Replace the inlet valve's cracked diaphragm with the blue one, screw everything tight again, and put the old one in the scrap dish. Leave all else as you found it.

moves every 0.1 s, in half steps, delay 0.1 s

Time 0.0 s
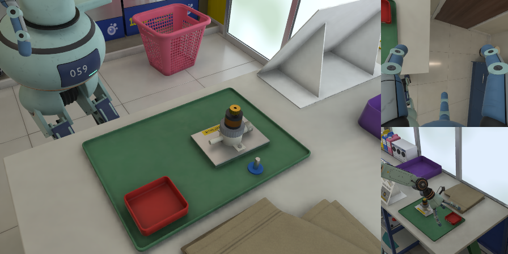C543 R417551352489582444403479488142t500418647i571541647m429541647e412457463

hold
R518504493503502497500
R547510482507504493500
R577518472511506489500
R602526470514508486500
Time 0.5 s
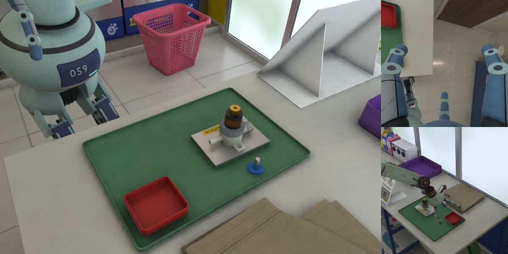C543 R427553349491585448402484490142t500418647i571541647m429541647e414458456

R616532475516510485500
R619534484517510486500
R619534492517510486500
R622538501517510486500
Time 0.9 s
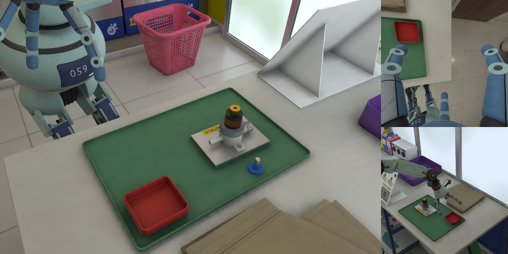C543 R450559346496591459400494496142t500418647i571541647m429541647e419461444

R620538511517510489500
R619540518517512489500
R617540528517512492500
R614542536517512492500
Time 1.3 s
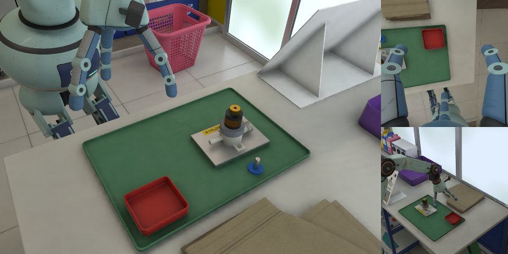C543 R476568349500596471400501505142t500418647i571541647m429541647e430468432

R611542542517514492500
R609540547517514494500
R606540556518514496500
R600540561517516497500
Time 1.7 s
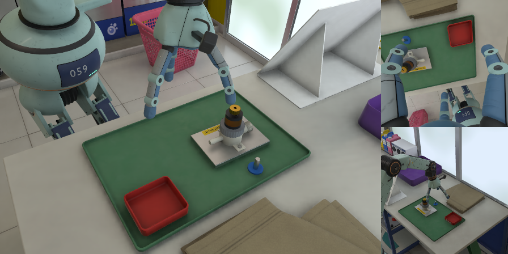C543 R501577359501599484401504515142t500418647i571541647m429541647e443477426

R594540564517518497500
R589538567516518499500
R573534563513518499500
R555526550510514499500
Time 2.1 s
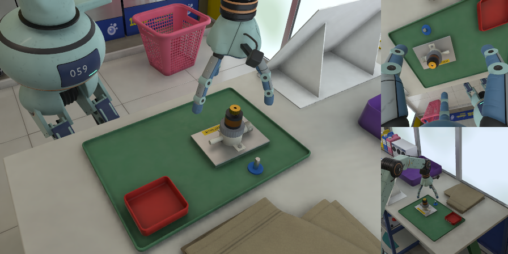C543 R522586374500600496404501529142t500418647i571541647m429541647e456487424

R532516533506508500500
R513506513503504500500
hold
hold
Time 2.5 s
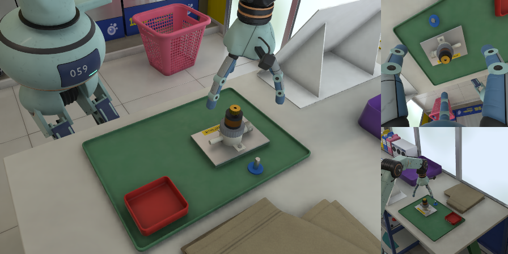C543 R528589380500600500406500535142t500418647i571541647m429541647e462492425

R499504499t500501500i499500500m501500500
R499522501t500512500i490494500m510494500
R497544503i490494500
R497564503t500510499i491495499m509495499
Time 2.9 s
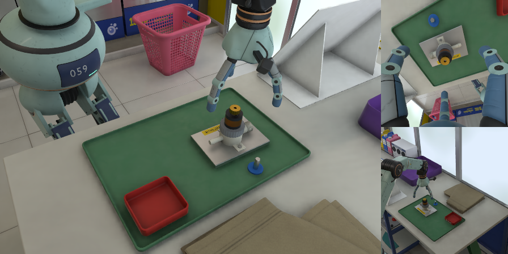C543 R527594380500600500406500535128t500428647i562536647m438536647e462493424

R499576501t500507499i491495499m509495499
R500576500t500506500i490494500m510494500
R500568500t500505500i490494500m510494500
R500554500t500506500i489494500m511494500
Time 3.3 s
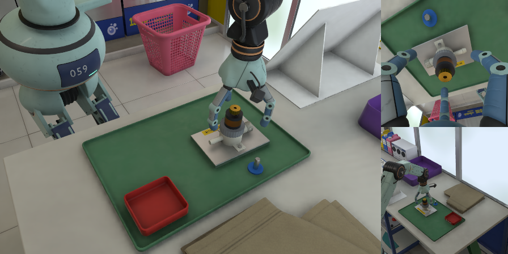C543 R527608380500600500406500535108t500435646i553530647m447530647e466498422

R499536501t500507500i490494500m510494500
R499518501t500508500i490494500m510494500
R500506500t500509500i496497500m504497500
Rt500509500i496498500m504498500
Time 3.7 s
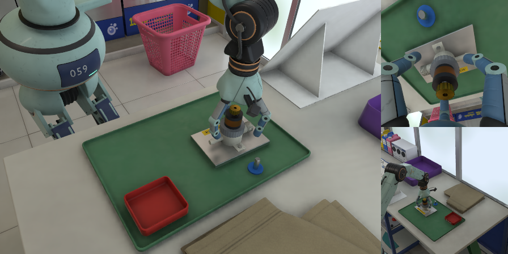C543 R527615380500600500406500535084t500444646i541523647m459523647e468503421

Rt500509500i497499500m503498500
Rt500501500i498499500m502499500
Rt500512498i483490496m517490496
Rt500504500i497498500m503498500
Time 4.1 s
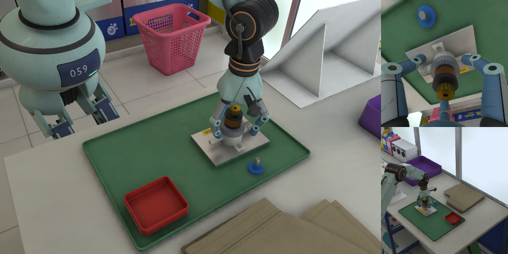C543 R527615380500600500406500535074t500452646i538522647m462521647e468503421

Rt500505501i496498501m504498501
Rt500504501i502501501m498502501
hold
Rt500505500
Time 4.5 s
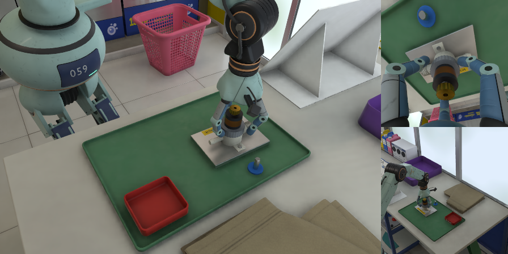C543 R527615380500600500406500535060t500462647i532518646m467519647e468503421

Rt500505500
Rt500505500
Rt500505500
Rt500507498i492496498m508495498
Rt500513496i483491495m517490495
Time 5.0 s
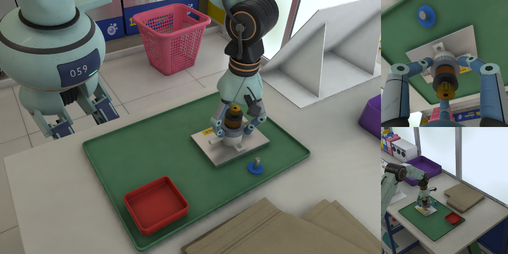C543 R527615380500600500406500535057t500466647i532519646m467520646e468503421

R499500501t500521492i475486490m525485490
Rt500524490i472484487m528484487
hold
R499502501i473485487
R499504501
R499506501500496500500
R499508501500490500500
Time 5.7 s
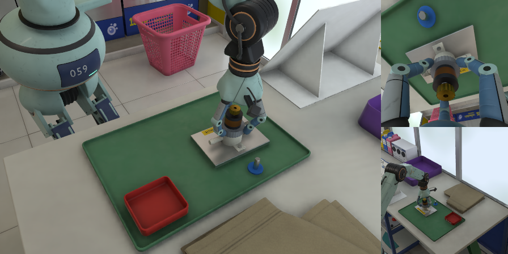C543 R527615380500600500406500535051t500468646i529516645m470517646e468503421

R499508501500478500500
R500508503501466501500
R500506503501446501500i476482487m529487487
R500506503500428500500t500522491i477479488m531490488
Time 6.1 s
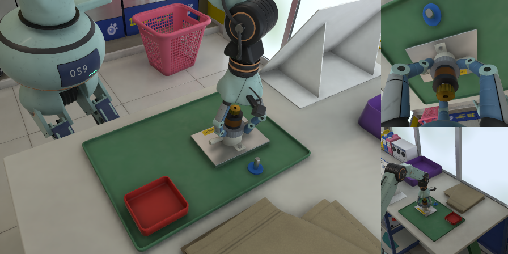C543 R527615380500600500402500520050t500469646i527520645m468514645e468503421

R499504504500410500500i479478488m532491487
R499502504501396501500
R500500503501390501500
R500498500501388499500i474481487m528488488
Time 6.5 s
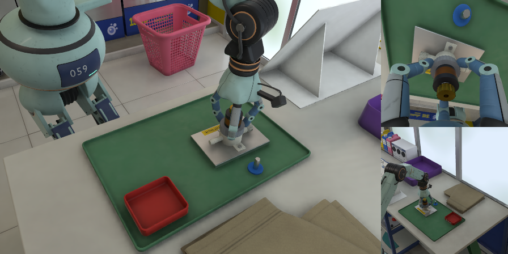C543 R527615381500600500410500457050t500469646i530517645m471516645e468503421

R500498500501388499500
R500498500501388499500
R500498500501390501500
R500498500501390501500
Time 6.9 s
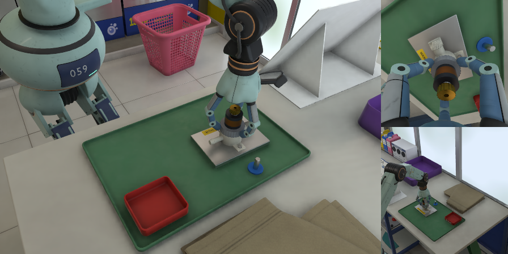C543 R527615381500600500472500404050t500469646i530517645m471517645e468502421

R500498500501390499500
R500498500501388499500
R500498500501388501500
R500498500501390501500
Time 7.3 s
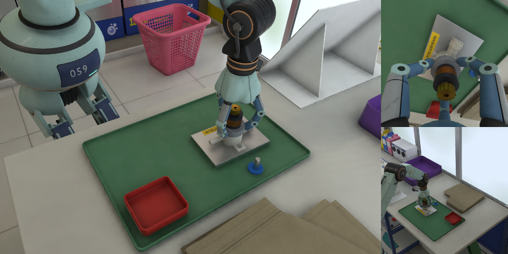C543 R527615381501600500553499415050t500469646i530517645m471517645e467502421

R500498500501390501500
R500498500501388501500
R500498500501388501500
R500498500500392500500
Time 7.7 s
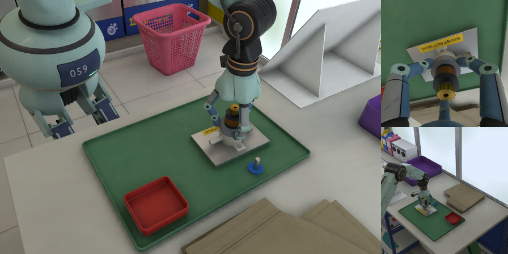C543 R526615381500600500599500484050t500469646i530517645m471517645e467502421

R499498501500390500500
R499498501501388501500
R500498500501388501500
R500498500501390501500
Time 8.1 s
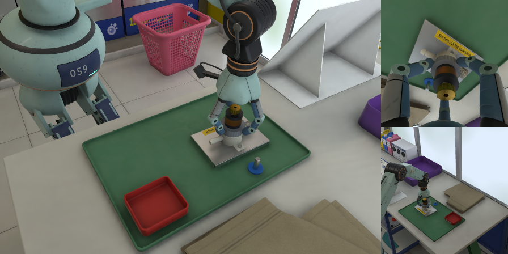C543 R527615380500600500578500563050t500469646i530517645m471517645e467502421

R499498501500390500500
R499498501500390500500
R499498501500390500500
R500498500500390500500i474480487
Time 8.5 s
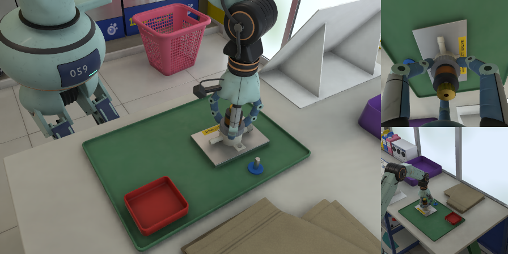C543 R527615380500600500505500600050t500469646i530517645m471517645e467502421

R500498500500402500500
R499498501500420500500
R497500500500448500500
hold
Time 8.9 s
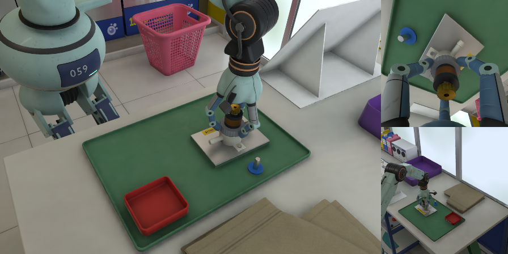C543 R527615381500600500437500578050t500469646i531516645m471517645e468502421

hold
R500500500500500500500
hold
hold
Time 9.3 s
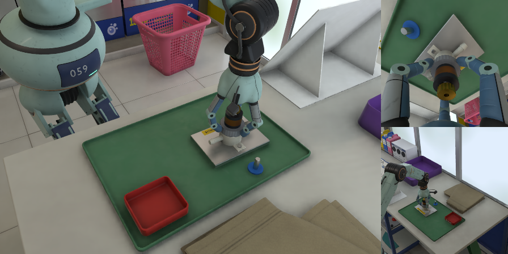C543 R527615381500600500430500572050t500469646i531516645m472517645e468503421

Ri472481486m525487488
Rt500521491i473482487m524487489
Rt500511497i486491496m512494496
Rt500499500i500500501m500500501
Rt500498500i502501500m498501500
Rt500496500i503502500m497502500
Rt500493500i505503500m495503500
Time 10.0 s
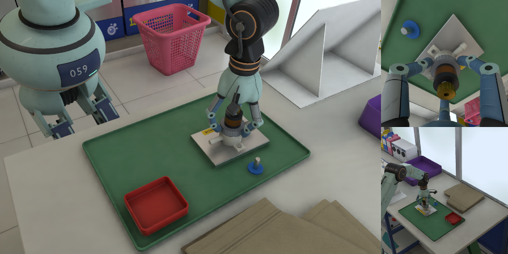C543 R527614381500600500430500572055t500466646i533517646m470518646e468503421

Rt500493500i504504500m495503500
Rt500496500i501502500m497502500
hold
R499500499500520500500
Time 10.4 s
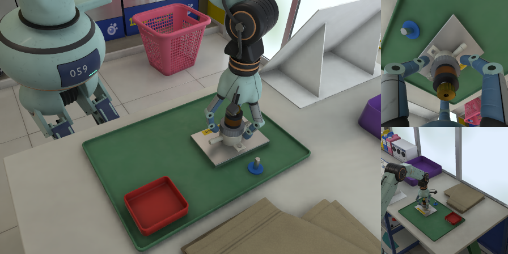C543 R527615381500600500430500572066t500459646i537520646m465521646e468503421

R499498499499550501500
R499498499499576501500
R500500500500594500500
R500500500500604500500
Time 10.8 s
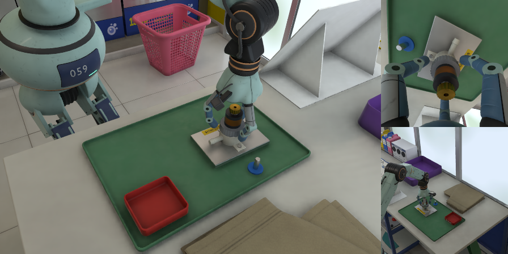C543 R527614380500600500467500595066t500459646i536520646m465521646e468502421

R500500500500606500500
R500500500499606501500
R500500500499606501500
R500500500499606499500
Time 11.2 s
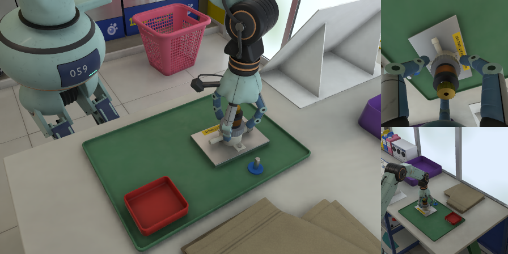C543 R527614380500600500546500589066t500459646i536520646m465521646e468502421

R499500501499608499500
R499500501500608500500
R500500500500608500500
R501500499500606500500
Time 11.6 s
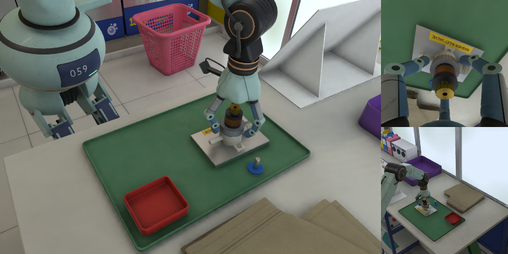C543 R527614381500600500596500527066t500459646i536520646m465521646e467502421

R500500500500606500500
R500500500500606500500
R500500500500606500500
R500502500499606501500
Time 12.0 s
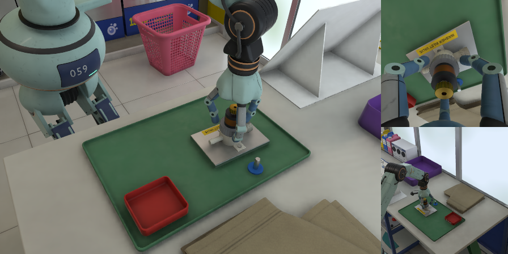C543 R527614380500600500586500449066t500459646i536520646m465521646e467502421

R500500500499608501500
R500500500500608500500
R499500501499606499500
R499500501499606499500
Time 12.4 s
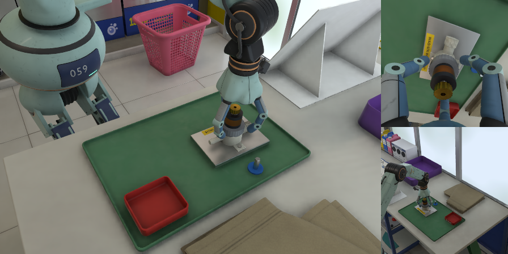C543 R527614380500600500521500402066t500459646i536520646m465521646e468502421

R501500501500606500500
R500500500500606500500
R500500500499606501500
R500500500499606501500
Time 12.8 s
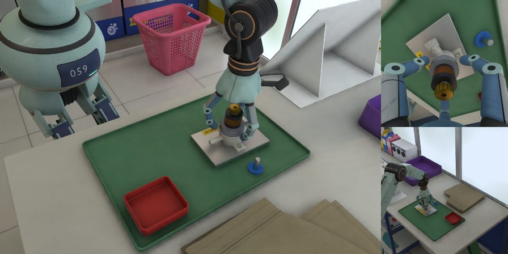C543 R527614381500600500436500423066t500459646i536520646m465521646e468502421

R500500500499608499500
R500500500499606499500
R500500500500606500500
R500500500500598500500
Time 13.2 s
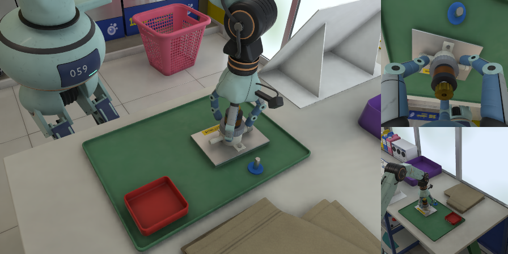C543 R527614381500600500400500494066t500459646i536520646m465521646e467502421

R500500500499584501500
R500500500499556501500
R500500500500524500500
hold
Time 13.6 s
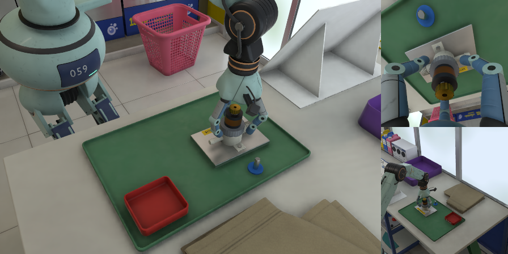C543 R527614381500600500407500537066t500459646i536520646m465521646e468502421

hold
Rt500505500i496498500m503497500
hold
Rt500505500i496498500
Rt500504500i496498500m503498500
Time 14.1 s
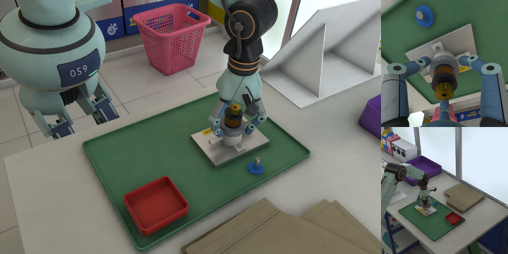C543 R527614381500600500407500537060t500463646i534519646m467519646e467502421

Rt500501500i496498500m504498500
Rt500499500i496498500
R500500500500492500500i499500500m499501500
R500500500500466500500t500511498i489494497m511494497
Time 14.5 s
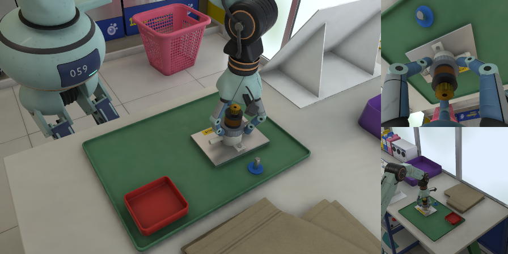C543 R527614381500600500407500537055t500464647i530517646m469518646e468502421

R501500501500436500500t500520494i478487491m523488491
R501500501500412500500t500525490i471483485m530483485
R500500500500400500500m529484486
R500500500501394499500t500523491
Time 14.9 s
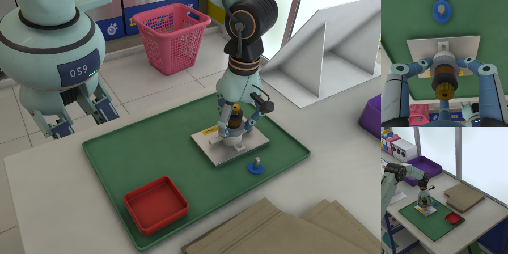C543 R527614381500600500400500494051t500467646i528517646m470517646e468502421

R499498501503394500500i472482485
R499498501501392501500
R499500501500392500500
R499498501501392499500
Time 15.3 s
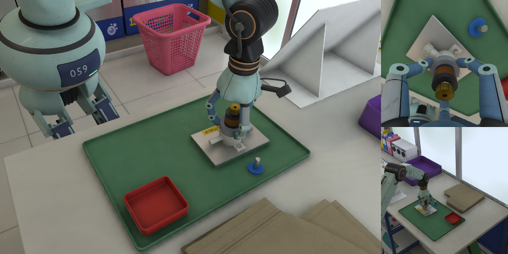C543 R527614381500600500435500424051t500467646i528517646m470516646e468502421

R499498501503392500500
R499500501501394501500
R499500501500392500500
R499498501501394499500
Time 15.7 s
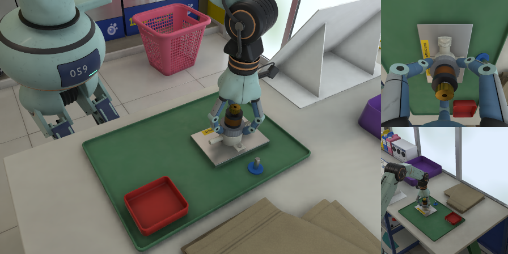C543 R527614381500600500512500401051t500467646i528517646m470517646e468502421

R499498501501394501500m529485486
R500500500501392501500
R500500500501394501500
R499498501500392500500
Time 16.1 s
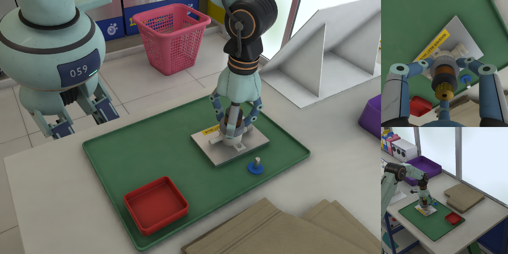C543 R527614381500600500580500440051t500467646i528517646m470517646e467502421

R499500501501394499500
R500500500501394501500m530486486
R500498500501394501500
R500500500501392501500
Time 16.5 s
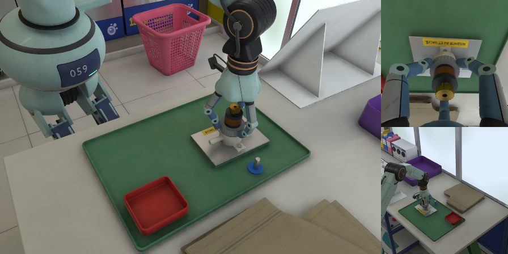C543 R527614381500600500596500528051t500467646i528517646m470517646e467502421

R500500500500394500500
R500500500500392500500
R500500500500394500500
R500500500500392500500
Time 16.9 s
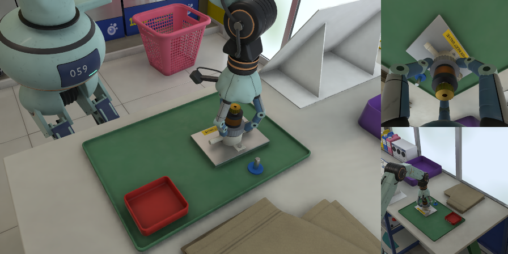C543 R527614381500600500555500584051t500467646i528517646m470517646e467502421

R500500500501394501500
R500500500501394501500
R500500500500398500500
R499500501500408500500
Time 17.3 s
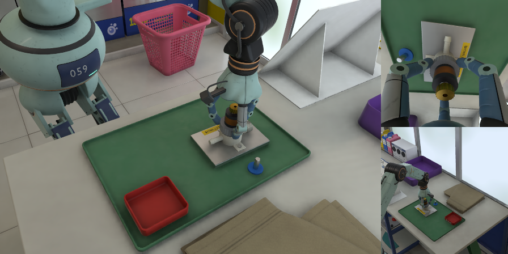C543 R527614381500600500476500597051t500467646i528517646m471517646e467502421

R499500501500428500500
R500500500500460500500
R500500500500488500500m530487486
hold
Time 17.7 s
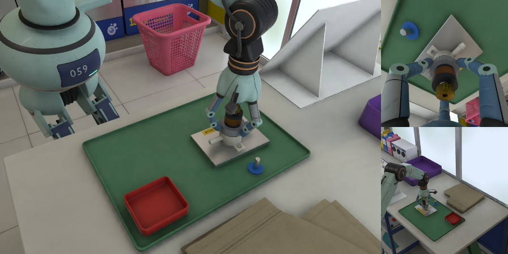C543 R527614381500600500431500572051t500467646i528517646m471517646e467502421

hold
Rt500516495i479487492m522490492
Rt500505499i494496499m507497499
Rt500499500i501501500m499500500
Rt500497500i502502500m497501500
Rt500495500i504503500m496503500
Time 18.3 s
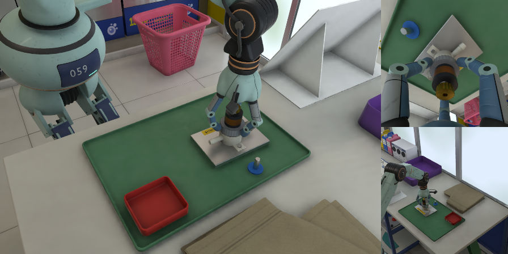C543 R527614381500600500430500572055t500465646i530518646m469518646e467502421

Rt500494500i505503500m495503500
Ri504502500m497502500
Rt500498500
R500500500500506500500i501500500
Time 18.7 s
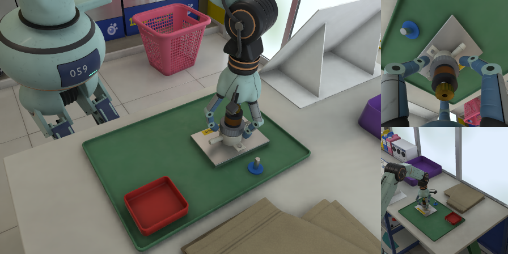C543 R527614381500600500430500572065t500459646i535521646m465520646e467502421

R500500500500534500500
R500500500500564500500
R500498500500588500500
R500498500500600500500
